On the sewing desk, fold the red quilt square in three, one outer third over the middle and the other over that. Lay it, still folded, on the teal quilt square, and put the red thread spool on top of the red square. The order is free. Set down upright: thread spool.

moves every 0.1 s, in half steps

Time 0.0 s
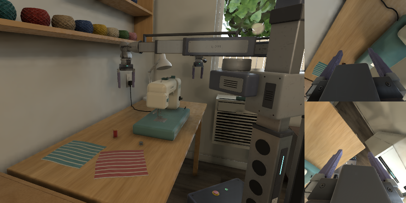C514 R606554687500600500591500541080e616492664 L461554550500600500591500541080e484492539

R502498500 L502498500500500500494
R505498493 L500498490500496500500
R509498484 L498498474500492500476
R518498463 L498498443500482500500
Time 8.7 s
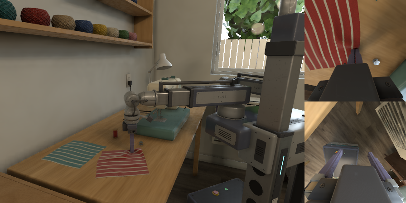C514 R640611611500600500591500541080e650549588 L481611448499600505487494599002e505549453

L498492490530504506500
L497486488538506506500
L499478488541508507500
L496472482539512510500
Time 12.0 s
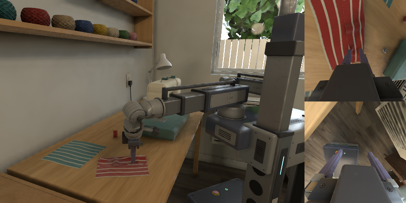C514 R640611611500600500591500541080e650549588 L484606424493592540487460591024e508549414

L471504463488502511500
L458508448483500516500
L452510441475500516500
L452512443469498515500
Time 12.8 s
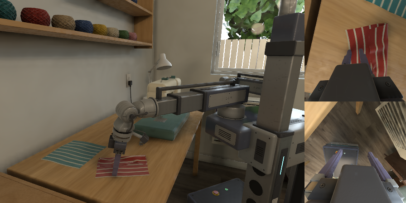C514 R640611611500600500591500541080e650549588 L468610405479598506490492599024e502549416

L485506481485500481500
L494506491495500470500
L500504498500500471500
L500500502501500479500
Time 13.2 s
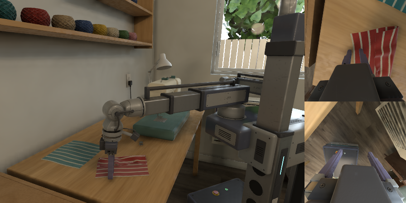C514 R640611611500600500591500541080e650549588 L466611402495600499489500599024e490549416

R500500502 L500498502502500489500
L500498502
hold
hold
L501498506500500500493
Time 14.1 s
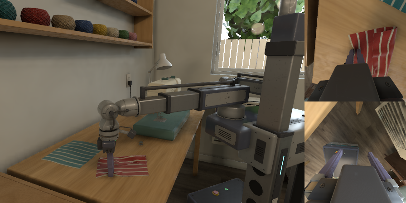C514 R640611611500600500591500541080e650549588 L466612405500600500489500599005e487549417

hold
hold
L500498502498500500500
L501498504494500499500
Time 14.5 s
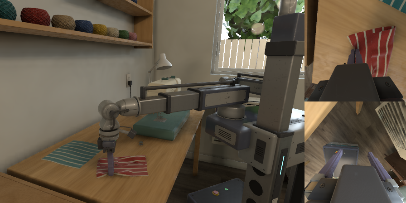C514 R640611611500600500591500541080e650549588 L466611405500600499489501599002e488549417

L501498504487502499500
L502494508477504497500
L503490512468506495500
L505484515462506494500
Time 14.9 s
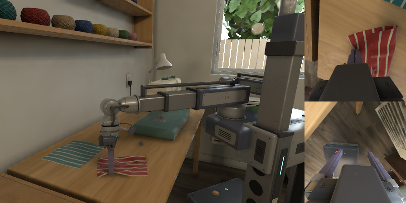C514 R640611611500600500591500541080e650549588 L466611406502599483492517598002e487549426

L506476517460508495500
L509470523459512493500
L511466530461516490500
L513466538466520487500
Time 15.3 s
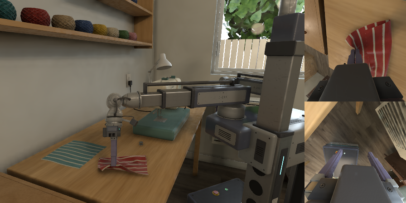C514 R640611611500600500591500541080e650549588 L468605411505590457502543590002e488549443

L512468546472522486500
L508476556482522486500
L503486561492516490500
L495498559502504498500
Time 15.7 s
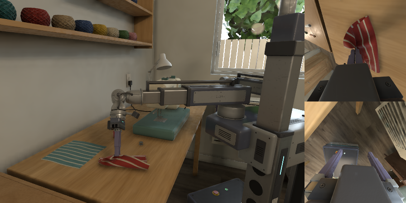C514 R640611611500600500591500541080e650549588 L469602422505584447517552584002e490549459

L488508554510492506500
L479516542515478513500
L474518530518468518500
L475516518516468517500
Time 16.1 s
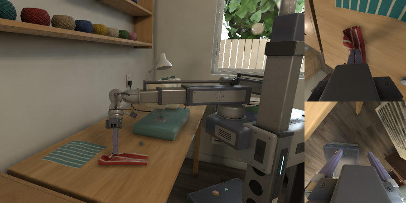C514 R640611611500600500591500541080e650549588 L465605429505590456499544590002e487549462

L484510510511476514500
hold
hold
L500498500
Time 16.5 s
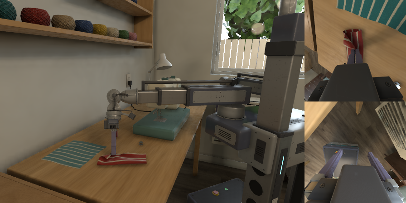C514 R640611611500600500591500541080e650549588 L463606430504591460490540591002e485549460

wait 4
L502498502500500500524
hold
hold
hold
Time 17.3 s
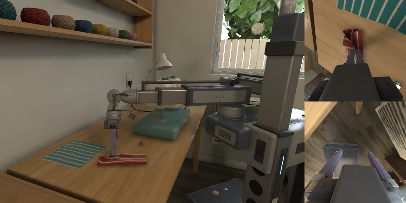C514 R640611611500600500591500541080e650549588 L463606430504591460490540591011e485549460

hold
hold
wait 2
L500496500498500502500
L498498500499500506500
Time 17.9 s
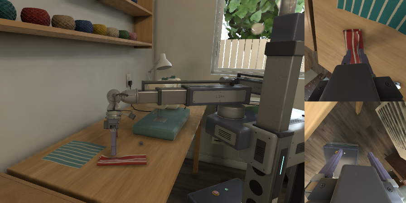C514 R640611611500600500591500541080e650549588 L463606430504591460490541591026e485549460

L496498499499502513506
L493496497499506523500
L489494496499508533512
L487488497502510538500
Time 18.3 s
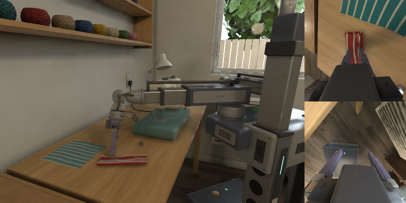C514 R640611611500600500591500541080e650549588 L461606429490591460487539591030e492549460

L485484495503510540511
L485484495508510537500
L484488493515510531500
L482496494526510525500
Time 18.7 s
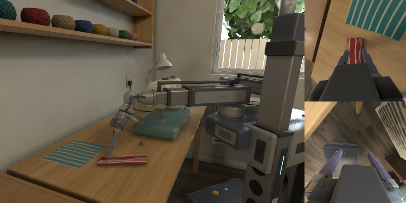C514 R640611611500600500591500541080e650549588 L458604428465588466485530594041e504549456

L482502494533510517500
L482502494534512513500
L485500495531510511500
L489496496524508507500
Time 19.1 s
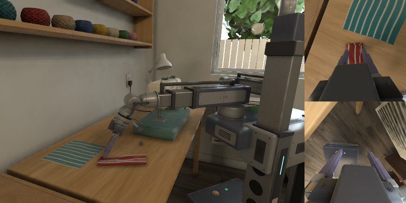C514 R640611611500600500591500541080e650549588 L455604427455588489490507599041e506549444

L494496499515504505500
hold
hold
hold
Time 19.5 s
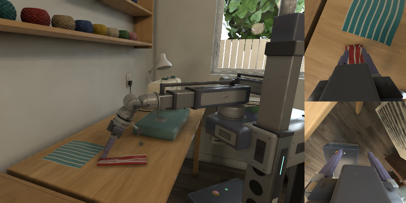C514 R640611611500600500591500541080e650549588 L454604427453588496491500600041e506549440

R500506502e500506500 L500504500500500500500e499506496
R500520502e500520500 L500518500e499520496
R500532500e500534500 L500532500e500534498
R502536500e502536500 L502534502e500536498
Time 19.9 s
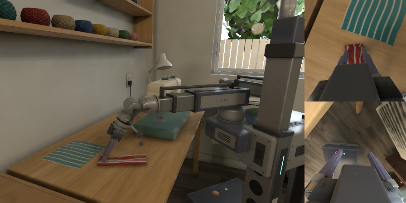C514 R640616611500600500591500541080e650552589 L454608426453588496491500600041e506552439

R502524500e500526500 L500524502e500526498
R500510502
hold
L500500500
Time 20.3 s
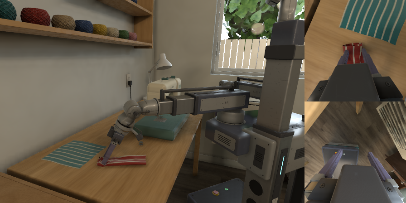C514 R640618611500600500591500541080e650555588 L454610427453588495491501600041e506555440

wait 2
L498500500502500500490
L498500500502500500490
L496500501502500500490
hold
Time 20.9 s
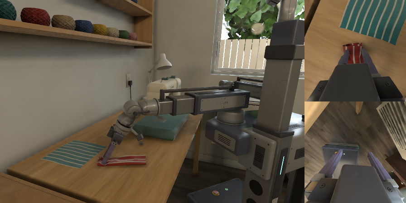C514 R640618611500600500591500541080e650555588 L454610426453588496491500600035e506555439

L494500501500500500490
L494500501500502500490
L494500501502502500490
L496500501502500500490
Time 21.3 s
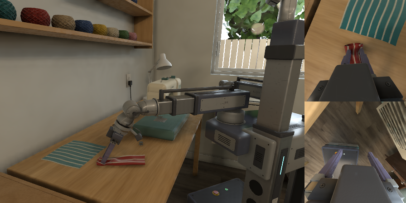C514 R640618611500600500591500541080e650555588 L453610426453588496492500600023e505555439

L497500503502500500490
L498500502502500500490
L498500502502500500491
L498500502500500500494
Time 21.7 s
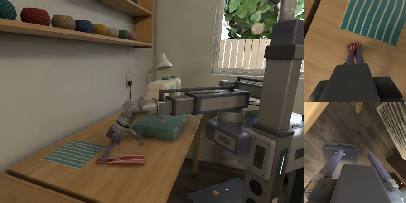C514 R640618611500600500591500541080e650555588 L453610426453588496492500600007e505555439

hold
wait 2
L498498502500500502500
L498492502501502506500
L497484505501504512500
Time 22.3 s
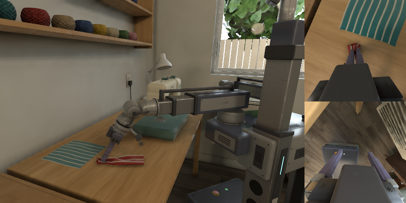C514 R640618611500600500591500541080e650555588 L452610427451587496492500600006e506555439

L495476505500506518500
L486468509499510525490
L476462513500512527500
L463462519500516527500
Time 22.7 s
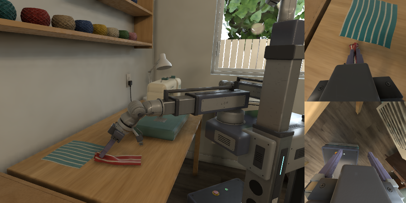C514 R640618611500600500591500541080e650555588 L450605428439579500498499600006e511555439

L452462523499516525500
L439470528500518518500
L431478532499516513500
L424486536500516508500
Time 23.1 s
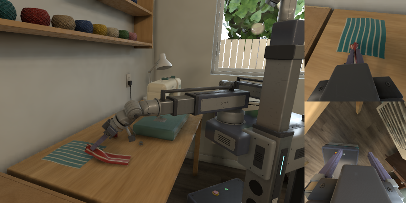C514 R640618611500600500591500541080e650555588 L439600433429570507510500600006e506555439

L420492536501516504500
L418496537500518502500
L417498539500518500500
L420500536500516498500
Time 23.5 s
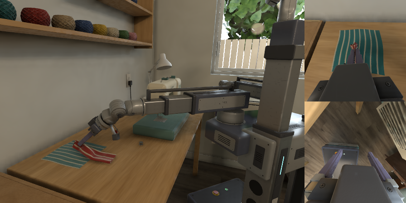C514 R640618611500600500591500541080e650555588 L422599440430569515521500598003e490555440

L424504536499514496500
L433514531498512490500
L441524528494510483500
L452532523493506477500
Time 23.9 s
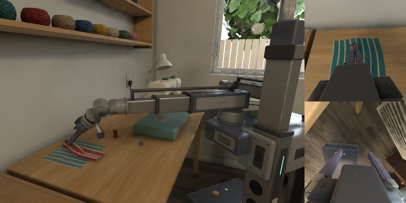C514 R640618611500600500591500541080e650555588 L408602447436574520529500596003e473555442

L459534519492504473500
L471532515492502473500
L478526511493502477500
L485518507494502483500
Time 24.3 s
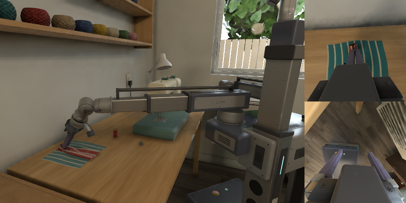C514 R640618611500600500591500541080e650555588 L402608450448584517531500595003e457555446

L491510504495502489517
hold
L498500502500500498539
L497498503
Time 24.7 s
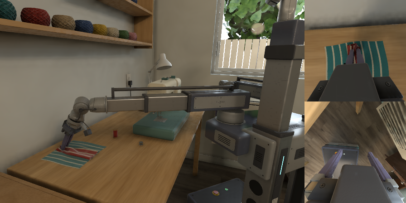C514 R640618611500600500591500541080e650555588 L400610450455588515532500595013e453555447

hold
L498498500
hold
hold
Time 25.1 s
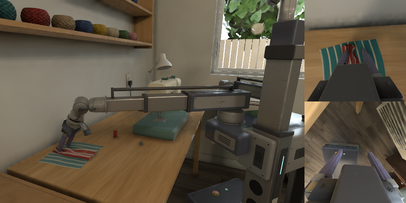C514 R640618611500600500591500541080e650555588 L400610451454588515532500595042e453555447

hold
R500494500 L500494500
R500482500e502484500 L500482500e500484498
R502470500e502472500 L500468500e500472498
R502466502e500468500 L502464500e500468498
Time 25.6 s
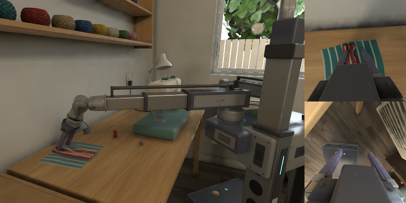C514 R640615611500600500591500541080e650553588 L400608451455588515532500595042e452553447

R502476502e500478500 L502472502e500478500
hold
L500496502
hold
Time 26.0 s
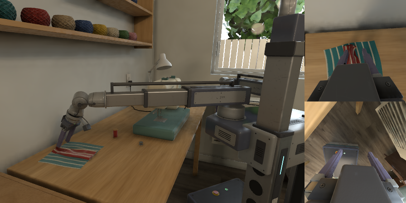C514 R640612611500600500591500541080e650550588 L400605451455588515532500595042e453550447

hold
L500496500500500500488
L492498494
L484498485500500500476
L479498480
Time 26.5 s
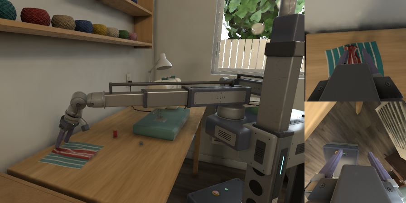C514 R640612611500600500591500541080e650550588 L398605449455588515532500595042e451550446

L479498480500500498500
L487498487
hold
hold
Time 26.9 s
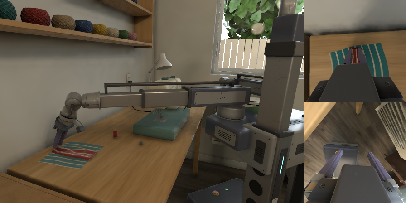C514 R640612611500600500591500541080e650550588 L395605446456588515532500595018e447550443

hold
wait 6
L500500502497500497500
L500506502496500493500
L499512504495500485500
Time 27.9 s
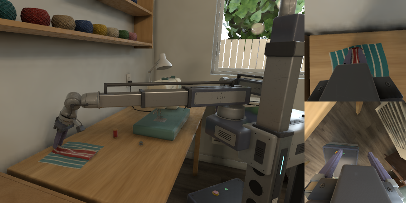C514 R640612611500600500591500541080e650550588 L395606446457589514532500595018e446550444

L499516504494500481500
L497516505493500479500
L498514502493500479500
L500510500494500483500
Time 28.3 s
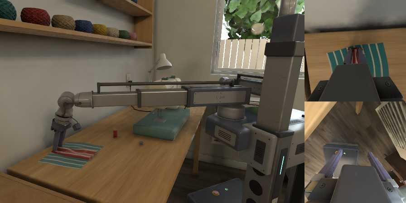C514 R640612611500600500591500541080e650550588 L394609447470595510532500595018e438550446

L500506500495500487500
hold
L500500502499500496500
L502498502
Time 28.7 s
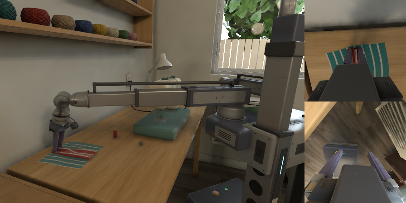C514 R640612611500600500591500541080e650550588 L394610447476597508532500595018e434550447

hold
hold
hold
L500498502500500498507
hold
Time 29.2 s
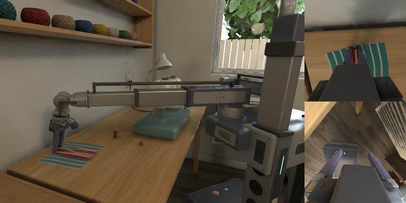C514 R640612611500600500591500541080e650550588 L394611447477597508532500595018e433550447

hold
L502498502
L502498502498500498507
hold
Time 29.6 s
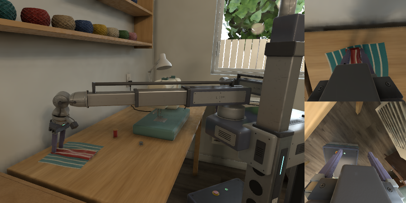C514 R640612611500600500591500541080e650550588 L394611447478597508532500595032e433550448

L500498502500500500507
hold
hold
hold
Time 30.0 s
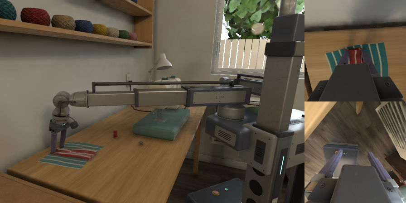C514 R640612611500600500591500541080e650550588 L394611447478597508532500595039e433550448

L503498503500500500507
hold
hold
L500498502
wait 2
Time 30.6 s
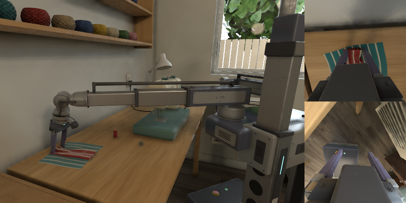C514 R640612611500600500591500541080e650550588 L395611448478597507532500595046e433550448

L502496502501500504500
L502494502502500508500
L504488501505500515500
L506482501509500521500
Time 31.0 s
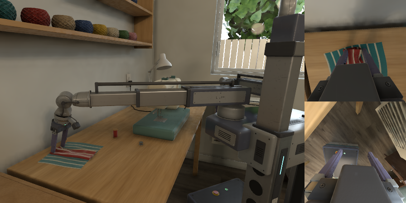C514 R640612611500600500591500541080e650550588 L395610448472595510532500595046e436550448

L513474501510500528500
L521468503509500533503
L541466509509500533500
L561468517508500527506
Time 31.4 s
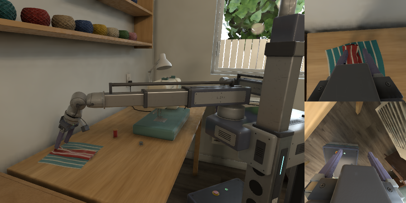C514 R640612611500600500591500541080e650550588 L400604449453587516532500595046e451550445

L584476526506500517500
L602484535504500509508
L615492538501502506500
L618494541500502502503
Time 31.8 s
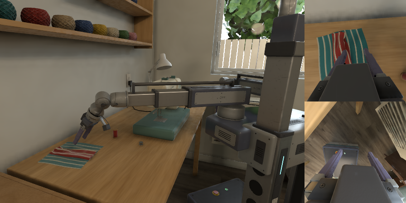C514 R640612611500600500591500541080e650550588 L421602455447583518533500595057e475550449

L618496543
L620496543500500502505
L620496543
L616496544500502502500
